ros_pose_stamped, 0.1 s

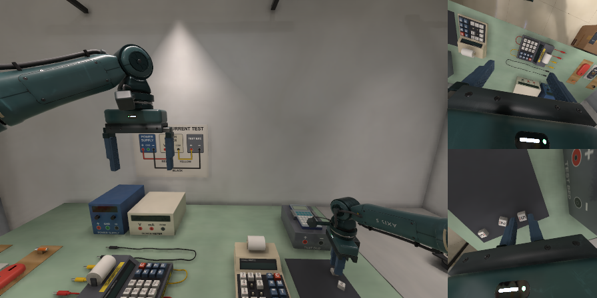R 550 -396 32, 0 0 -100, 95 -30 0, 24. L 485 159 407, 0 0 -100, 0 100 0, 110. Base. Camera 123 -5 513, 98 -5 -20, -5 -100 0
right_pose: {position: {x: 0.5499, y: -0.3961, z: 0.0322}, orientation: {x: -0.808, y: -0.590, z: -0.002, w: 0.001}}
right_gripper: {position: 0.0238}
left_pose: {position: {x: 0.4851, y: 0.1594, z: 0.4068}, orientation: {x: 0.001, y: -1.000, z: 0.001, w: 0.000}}
left_gripper: {position: 0.1100}
base: {forward: 0.0000, left: 0.0000, turn_left: 0.000}

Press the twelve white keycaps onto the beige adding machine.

right_pose: {position: {x: 0.5499, y: -0.3952, z: 0.0326}, orientation: {x: -0.806, y: -0.591, z: -0.002, w: 0.000}}
left_pose: {position: {x: 0.4849, y: 0.1594, z: 0.4068}, orientation: {x: 0.001, y: -1.000, z: 0.000, w: 0.000}}
base: {forward: -0.0001, left: 0.0000, turn_left: 0.000}
